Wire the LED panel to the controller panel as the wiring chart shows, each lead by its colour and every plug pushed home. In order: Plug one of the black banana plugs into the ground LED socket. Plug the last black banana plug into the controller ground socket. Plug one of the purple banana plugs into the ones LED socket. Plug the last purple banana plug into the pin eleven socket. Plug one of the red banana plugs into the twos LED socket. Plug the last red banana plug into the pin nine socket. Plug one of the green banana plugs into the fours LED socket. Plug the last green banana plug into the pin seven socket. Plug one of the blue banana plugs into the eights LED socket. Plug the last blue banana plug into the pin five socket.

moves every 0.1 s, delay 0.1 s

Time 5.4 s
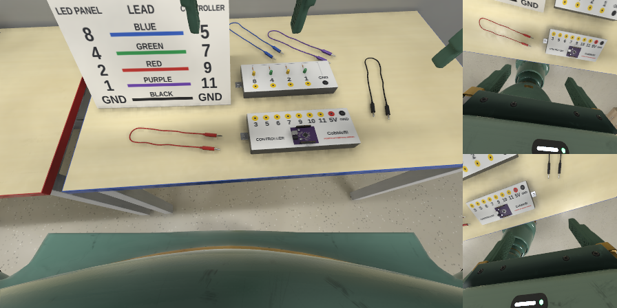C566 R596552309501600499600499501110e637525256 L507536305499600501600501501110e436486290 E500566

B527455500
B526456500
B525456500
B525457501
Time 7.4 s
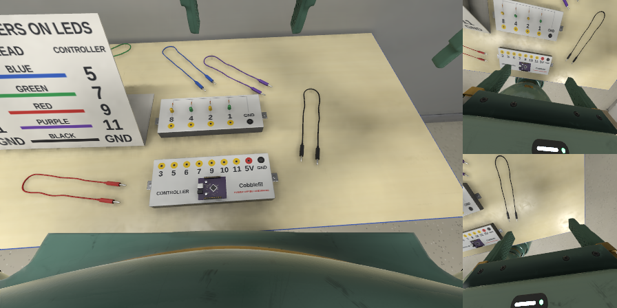C566 R596552309501600499600499501110e637525256 L506536305499600501600501501110e436486290 E500566

hold
R497503499499500500492
R493508498497501500484
R489513497494501501500e498498506
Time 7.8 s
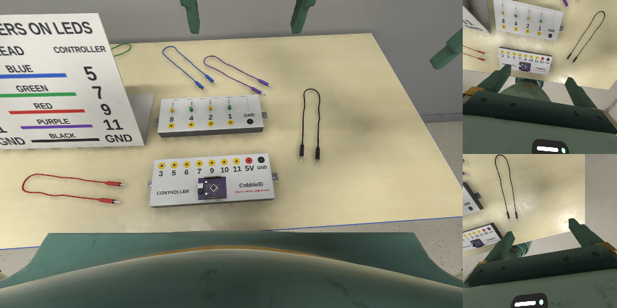C566 R595553309501600498600499500097e637525256 L507536305499600501600501501110e436486290 E500566

R486518497493502501492
R482521497492502501500
R479524495490502501492
R478524495489503501500
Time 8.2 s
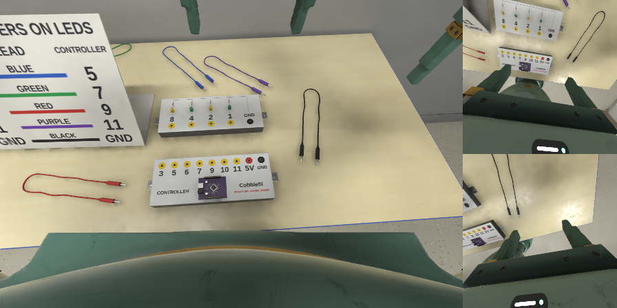C566 R588561308499599487600500498078e635525260 L507536305499600501600501501110e436486290 E500566

R479524496490503501492
R479525496490503501500
R479525496490503502492
R478524496490502502500
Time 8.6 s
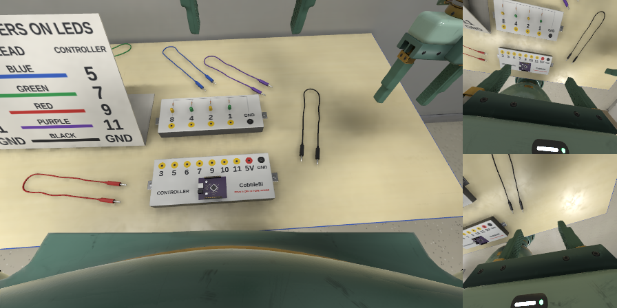C566 R579572306498596472600501493062e632528267 L507536305499600501600501501110e436486290 E500566

R478523496490502501492
R478524496490502501500
R479524497490503501493
R479525497490503502500
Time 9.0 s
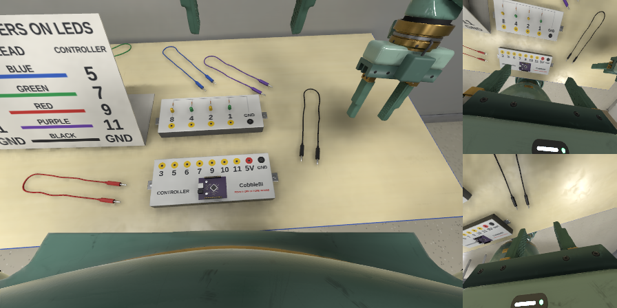C566 R570582305495590458600501490047e627532275 L507536305499600501600501501110e436486290 E500566

R479525497490503502492
R478525496490503501500
R477524497490503501495
R479524497490502501500
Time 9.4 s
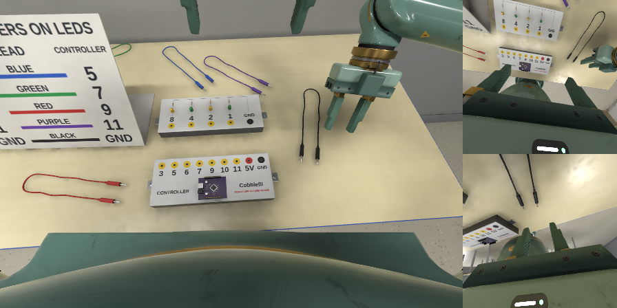C566 R561593303492583444599500486034e620538283 L507536305499600501600501501110e436486290 E500566

R481524496490502501500
R483521496492503501500
R484518496493503501500
R487514497495502501500
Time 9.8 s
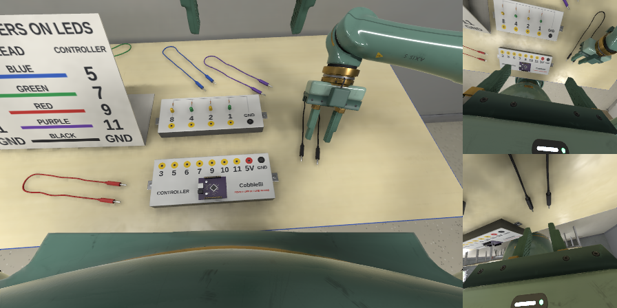C566 R553602302488574434598499482034e613545289 L507536305499600501600501501110e436486290 E500566

R491510498496501501500
hold
R499501499
hold
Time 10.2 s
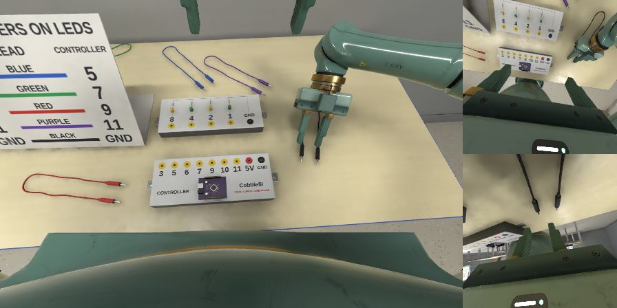C566 R550606302487570430598500481034e610548291 L507536305499600501600501501110e436486290 E500566

hold
R500501500
R500504500
R500507501
R500508501
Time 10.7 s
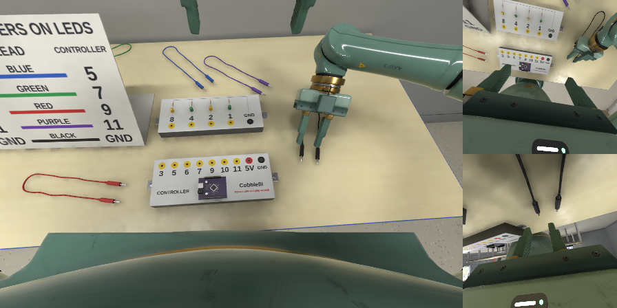C566 R550607302487571430598500481034e609549291 L507536305499600501600501501110e436486290 E500566

R500510500500501500500
R500511499
R500512500500501500500
R500512501
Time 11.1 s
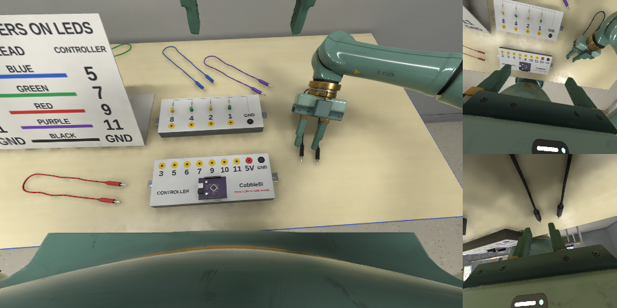C566 R550612302486570430598500480034e609551291 L507536305499600501600501501110e436486290 E500566

R501512501
R501510501
R501507500500501500500
R500505500
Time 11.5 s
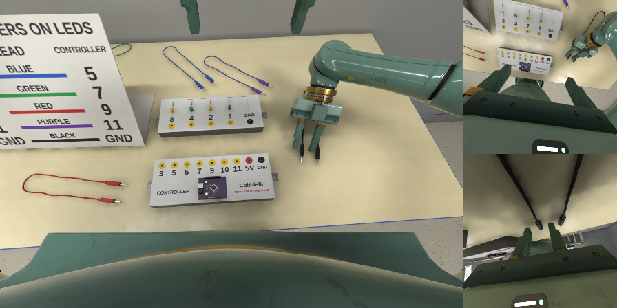C566 R550616303486570430598500479034e608554291 L507536305499600501600501501110e436486290 E500566

hold
R500500500
hold
R500499499501500500466
hold
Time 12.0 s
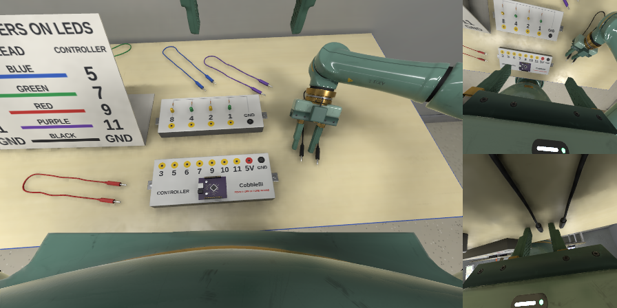C566 R551617303485570430598500479034e607555291 L507536305499600501600501501110e436486290 E500566

R500500500500500500500
hold
hold
R500499499
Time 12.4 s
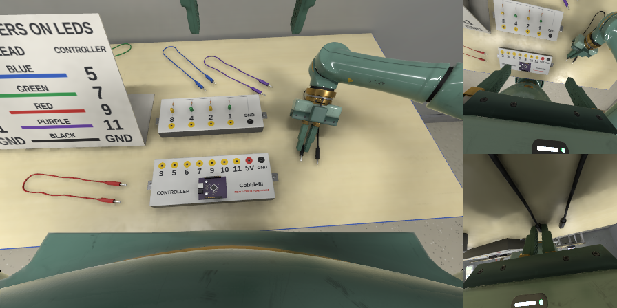C566 R551617303485570430598500479009e607555291 L507536305499600501600501501110e436486290 E500566

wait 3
R500494500
R500488499
R500482499
R499478499501499500500
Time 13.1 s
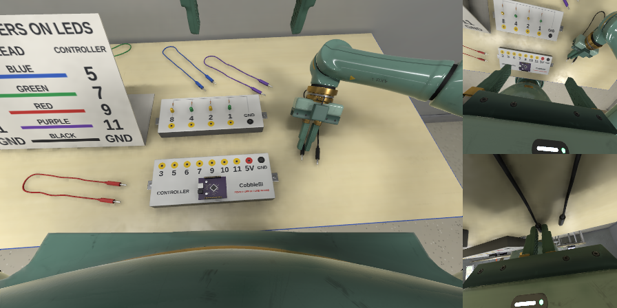C566 R551615303485571431598500479009e608553291 L507536305499600501600501501110e436486290 E500566

R499478502506497502500
R498480503511494503500
R497482505514493504500
R495483506514493504500
